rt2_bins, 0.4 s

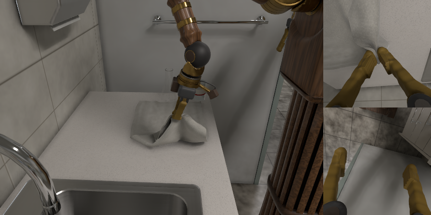R 363 28 258, -1 0 -100, 0 100 0, 100. L -17 515 141, 9 24 -97, -100 0 -10, 4. Camera -712 521 538, 88 6 -47, 6 -100 -1

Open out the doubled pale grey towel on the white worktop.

0 128 128 128 128 128 128 0 106 124 106 125 115 128 255
